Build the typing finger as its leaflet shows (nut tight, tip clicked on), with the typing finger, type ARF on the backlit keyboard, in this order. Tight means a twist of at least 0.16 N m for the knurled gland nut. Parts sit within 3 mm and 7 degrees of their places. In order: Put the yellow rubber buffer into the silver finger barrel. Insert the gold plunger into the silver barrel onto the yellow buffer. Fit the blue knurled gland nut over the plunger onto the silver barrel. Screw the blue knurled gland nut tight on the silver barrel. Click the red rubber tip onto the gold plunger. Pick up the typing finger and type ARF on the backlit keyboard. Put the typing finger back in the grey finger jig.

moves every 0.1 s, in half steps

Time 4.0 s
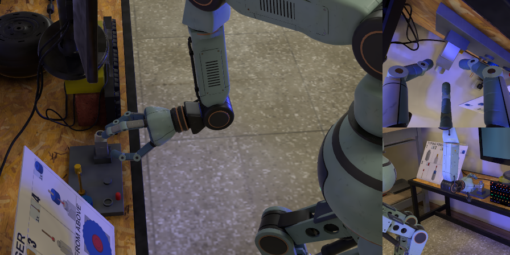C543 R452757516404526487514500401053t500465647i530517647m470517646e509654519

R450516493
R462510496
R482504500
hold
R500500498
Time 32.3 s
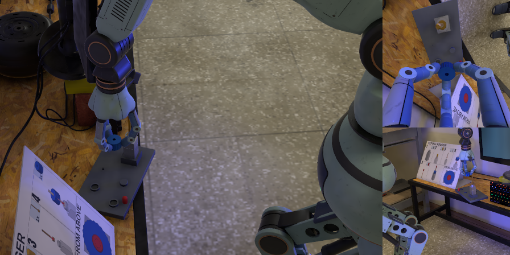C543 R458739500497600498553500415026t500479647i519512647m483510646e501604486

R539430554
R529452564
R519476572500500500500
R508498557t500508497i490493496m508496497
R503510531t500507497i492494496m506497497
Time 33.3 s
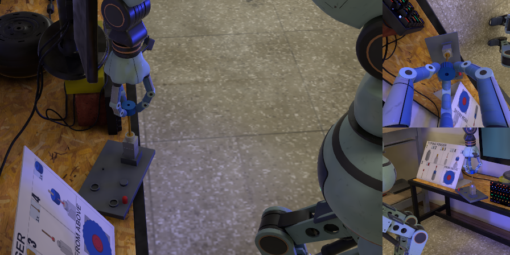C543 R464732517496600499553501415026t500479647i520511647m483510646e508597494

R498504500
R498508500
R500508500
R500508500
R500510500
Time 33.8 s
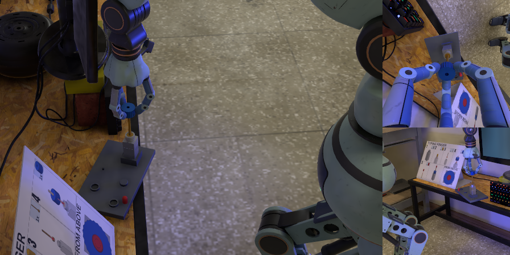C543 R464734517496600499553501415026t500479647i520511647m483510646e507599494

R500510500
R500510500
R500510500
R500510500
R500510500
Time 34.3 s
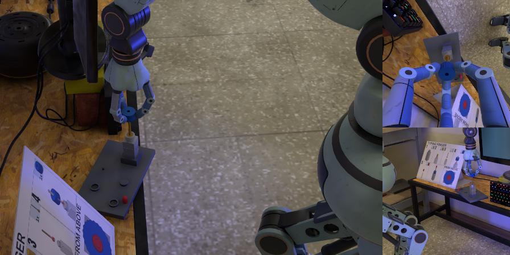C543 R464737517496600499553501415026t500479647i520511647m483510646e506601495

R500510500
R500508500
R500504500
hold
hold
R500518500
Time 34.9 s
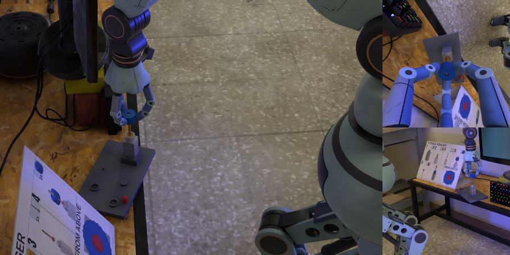C543 R464739517496600499553501415026t500479647i520511647m483510646e506602495

R500536500
R500546500
R500542500
R500532500
R502522500
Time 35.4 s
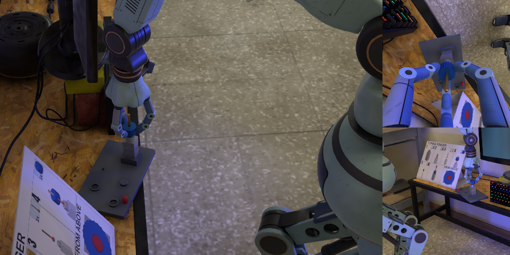C543 R464749517497600499553501415026t500479647i520511647m483510646e502610497

R500514500
R500510500
R500506500
hold
hold
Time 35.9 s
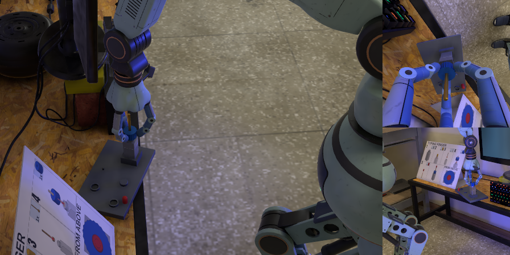C543 R464751517496600499553501415026t500479647i520511647m483510646e502612497

R500502500498544500500
R500502500496590499500
R500502500496604499500i489494495m505495497
R500502500496606499500t501508497i488494495m506493496
R500502500496606499500t501509496i487494494m507493495
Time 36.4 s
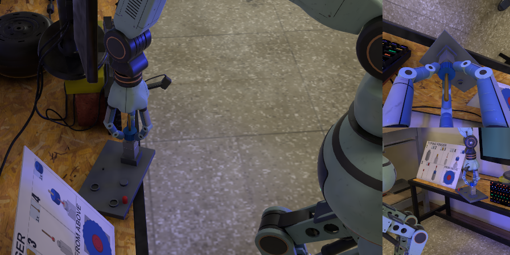C543 R464751517496600499493499400026t500479647i520510647m483511646e502612497

R500500500496606499500t501510496i487493494m508493495
R500500500496606499500t501510496m508493496
R498502500496604499500t501509496
R498500500496606499500t501509496
R500500500496606499500
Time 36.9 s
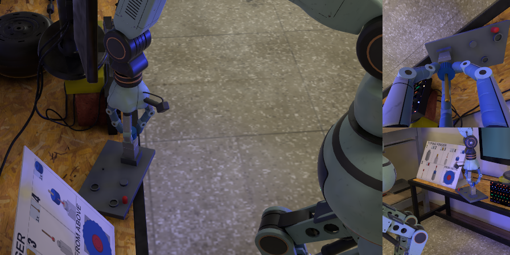C543 R464751517497600499412497452026t500479647i519510646m483510646e502612497

R500502500496606499500
R500500500496606501500
R498500500496606501500
R498502500496606499500t501510497i488495495
R498500500496606499500
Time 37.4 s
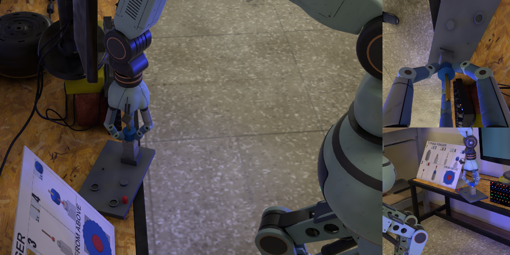C543 R464752517497600499418498557026t500479646i519510646m482510646e502612497

R498500500496606501500
R498502500496606501500
R500502500496606499500
R500502500496606499500
R498502500496598501500
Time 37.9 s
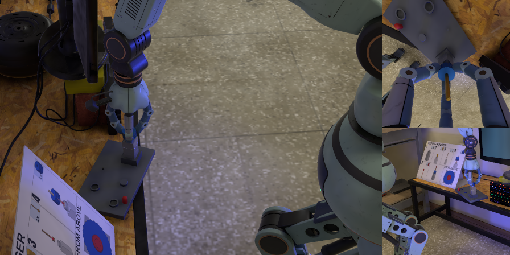C543 R464751517497600499494501600026t500479647i519511646m482510646e502612497

R498502500498560502500
R500500500500520500500
hold
Rt501508496i490494495m507494496
Rt501505498i494496497m504496498
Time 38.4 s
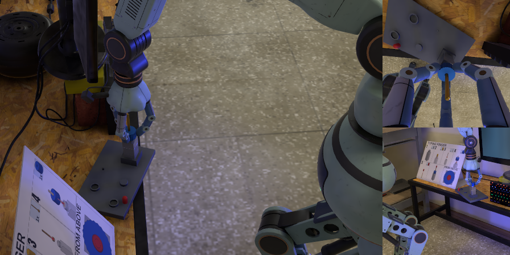C543 R464751517497600499530502595026t500479647i519511646m482510646e502612497

R498500500502500500500t500502499i498499499m502499499
Rt500499500i501501500m499500500
R500500500502500500500t500497500i503502500m498501500
R500500500t500495500i504502500m496502500
Rt500494500i504502500m496503500
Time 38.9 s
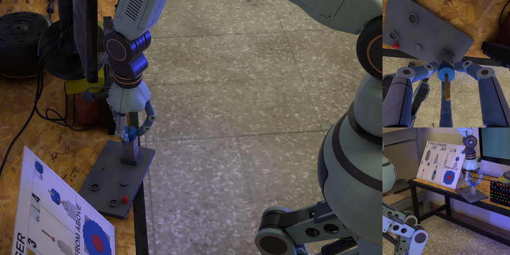C543 R464751517496600501530500595034t500475647i522513647m478512646e501612496

Rt500497500i502501500
hold
hold
R500500500500496498500
R500500500502468498500
R500500500502430498500
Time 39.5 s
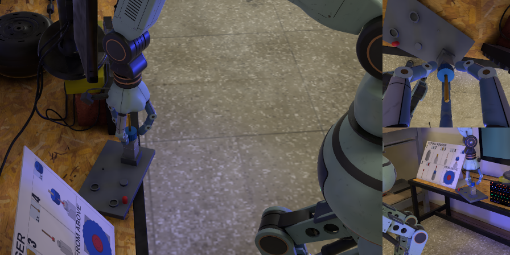C543 R464751517497600501520500598038t500473647i523514647m476514646e501612496

R500500500502408498500
R500500500502402500500
R500500500502402500500
R500500500504400499500
R500500500504398499500
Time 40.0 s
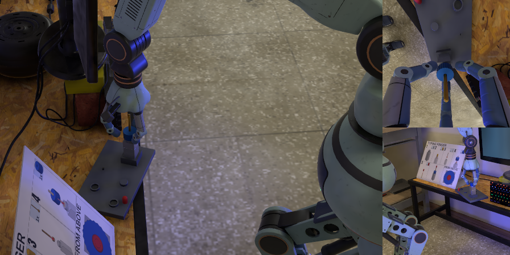C543 R464751517497600501435497576038t500473647i523514647m476514646e501612496

R500500500502398498500
R500500500502400498500
R500500500504400499500
R500500500504400499500
R500500500502400498500
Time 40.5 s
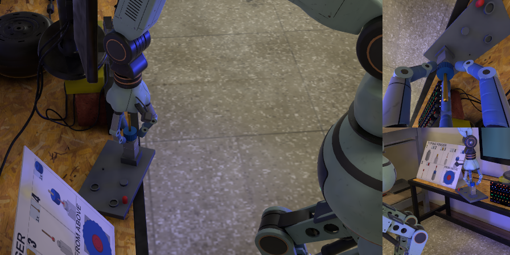C543 R464751517497600501400497491038t500473647i523514647m476514646e501612496

R500500500502398498500
R500500500504400499500
R500500500504400499500
R500500500502400498500
R500500500502400498500
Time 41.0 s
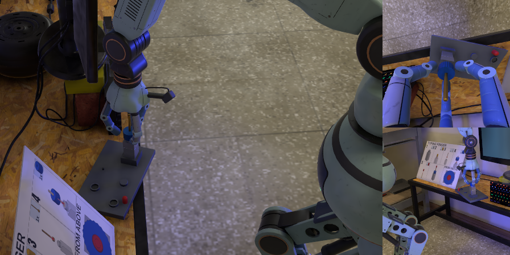C543 R464751517497600501450499413038t500473647i523514647m476514646e501612496

R500500500504400499500
R500500500504400499500
R500500500502400498500
R500500500502400498500
R500500500502400500500
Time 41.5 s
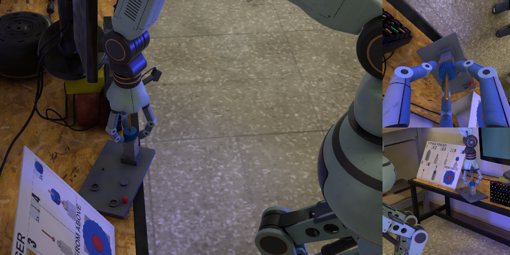C543 R464751517498600501541502409038t500473647i523514647m476514646e501612496

R500500500502428500500
R500500500502470500500
hold
hold
R500500500500504500500t500506500i496497500m504498500
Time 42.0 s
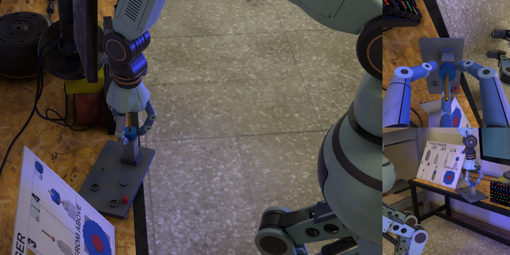C543 R464751517497600501568503427038t500473647i523514647m476514646e501612496

R500500500500506500500
R500500500500506500500t500506500i496497500
R500500500500510500500t500506500i499500500m504498500
R500500500498540500500t500506499m504498500
R500500500498574502500t500500499m504498500
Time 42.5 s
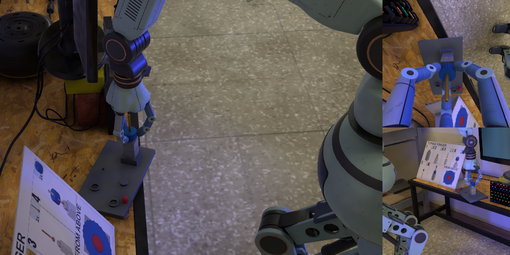C543 R464751517497600501561503421028t500480647i521512647m480512647e501612496

R500502500498592502500t500503499i494497498m502498499
R500500500496598501500t500506498i489494496m506496497
R500500500496600501500t500511496i485493494m509494495
R500500500496600501500m510494495
R500500498496600501500
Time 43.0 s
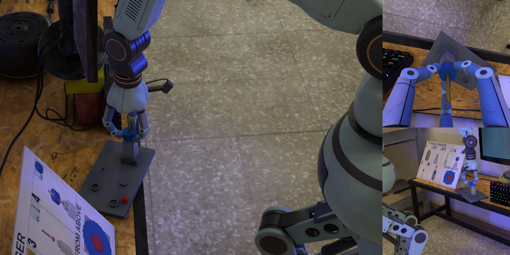C543 R464752517497600501477500403026t500481647i521511647m482510646e501612497

R500500500498602500500i487493494m510495495
R500500500498600500500
R498500500496602501500
R498500500495600503500
R500500500498600502500
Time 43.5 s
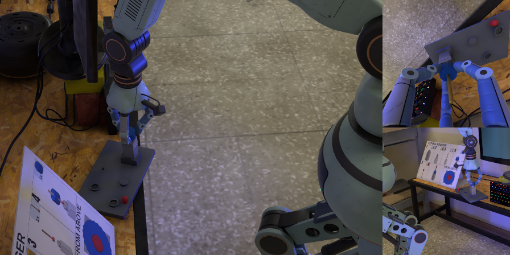C543 R464752517497600501404497472025t500482647i521512647m482510646e501612496

R500500500498600502500
R498500500496602501500
R498500500496602501500
R498500500498600502500
R500500500497600503500
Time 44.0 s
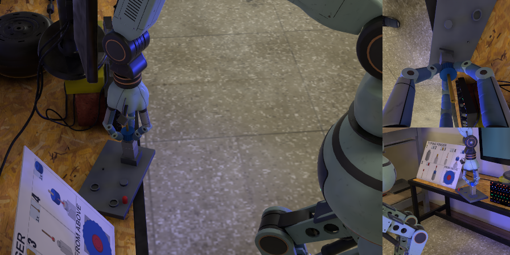C543 R464752517498600501416498554025t500482647i521512647m482511646e501612496

R500500500497600503500
R500500502498600502500
R498500500496600501500
R498500500496600501500
R500500502498594502500
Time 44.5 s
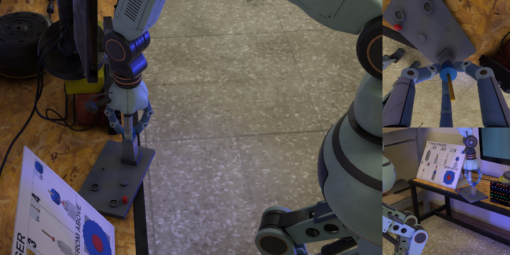C543 R464752517497600500496500600025t500482647i521512647m482510646e501613496

R500500500500558502500
R500500500
Rt500507497i488494495m508497497
R500500500500500500500t500505498i490495496m507498498
Ri489495495
Rt500504498i491496496m505498498
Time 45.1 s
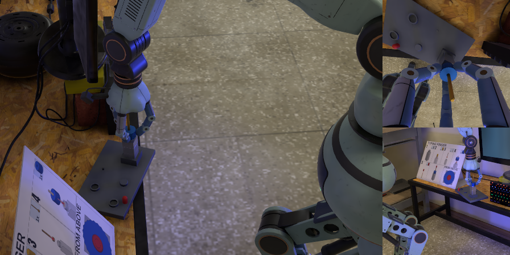C543 R464752517497600501531500595026t500482647i521512647m482511646e501612496

R500500502500498500500t500501499i497498499m502499499
R500500502502490500500t500499500i501500500m499500500
R500500500502456500500t500497500i503501500m498501500
R500500500502422500500t500495500i504503500m496503500
R500502500502406498500t500492500i504503499m495504500
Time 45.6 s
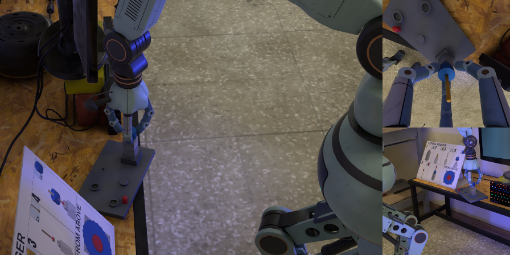C543 R464752517497600501490499599034t500477647i524514647m479512646e501612496

R500500500504402499500t500493499i501501499
R500500500504400499500t500496500m499501501
R500500500502400498500t500499500i498499500m500499500
R500500500502400498500t500501500m501499500
R500500500502400498500
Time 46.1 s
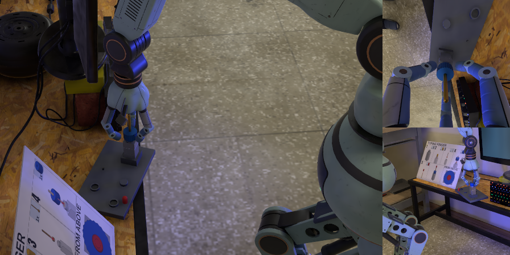C543 R464752517497600501418497557039t500472646i524514647m476514647e501612496

R500500500502400498500t500501500
R500500500504400499500
R500500500504400499500
R500500500502400498500
R500500500502398498500
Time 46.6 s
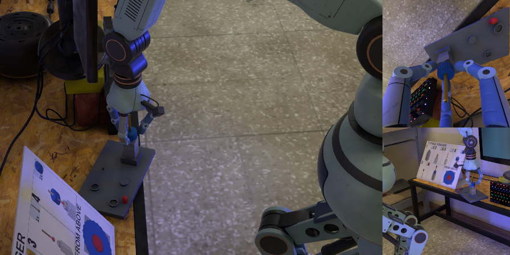C543 R464752517497600501409498458038t500473646i523514647m477514646e501612496

R500500500502400498500
R500500500504400499500
R500500500504400501500
R500500500502400498500
R500500500502400498500
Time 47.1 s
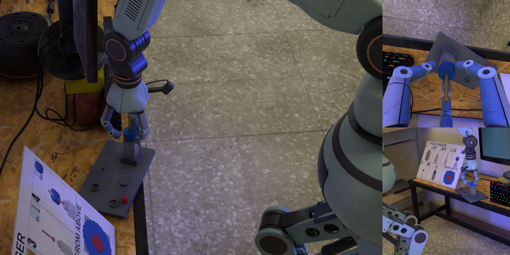C543 R464752517497600501482500402038t500473646i523514647m477514646e501612497

R500500500504400499500
R500500500504400499500
R500500498502398498500
R500500500502406498500
R500500500502442500500
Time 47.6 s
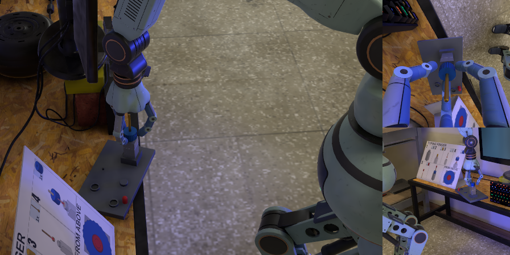C543 R464752517497600501566502425038t500473646i523514647m477514646e501613496

hold
R500500500
R500500500500500500500
hold
R500500500t500505500i496497500m504498500
R500500500500504500500
Ri496497500m504498500
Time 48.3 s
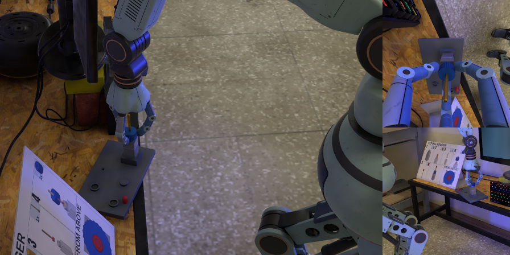C543 R464752517497600501567503426032t500476646i521512647m479512647e501612496

R500500500500504500500t500505500i499500500m504497500
R500500500500512500500i500501500m504497500
R500500500498542500500t500501500i498499499m501499500
R500500500498574502500t500502499i492495497m505497498
R500500500498592502500t500506497i487493495m508496496
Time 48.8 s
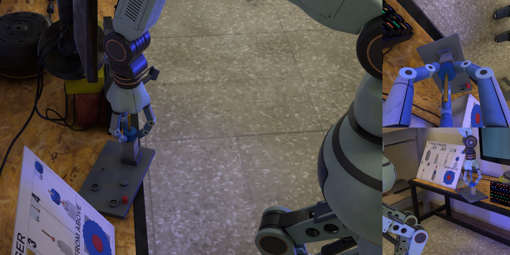C543 R464752517497600501533502406027t500479647i520510647m482511647e501612496

R500500500496598501500t500508496i487493494m511494494
R498500500496600501500i488495495m510494495
R500500500498600502500
R500500500498600502500
R500500500496600501500
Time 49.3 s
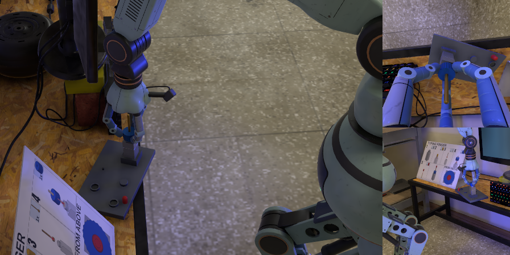C543 R464752517497600501450499413025t500479646i519510646m483511646e501612496

R498500500496600501500
R498500500496600501500
R500500500496602501500
R500500500498600502500
R500500500498600502500
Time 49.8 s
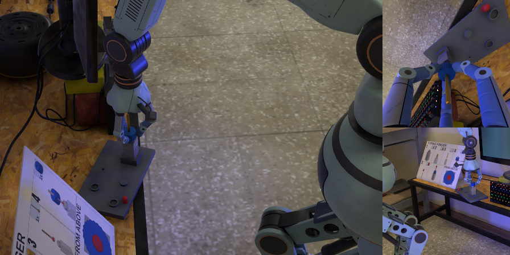C543 R464752517497600501401497490025t500480646i519510646m483511646e501612496

R498500500496600501500
R498500500496602501500
R500500500496602501500i488496495m509494495
R500500500498602502500
R500500500498600502500
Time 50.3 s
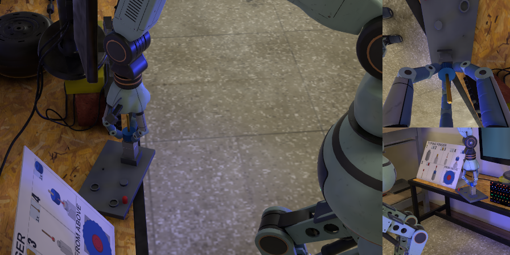C543 R464752517497600501442497582025t500480646i519510646m482511646e501613496

R498500500496600501500
R498500500496600501500
R500500500498600502500
R500500500498594502500
R500500500498558502500
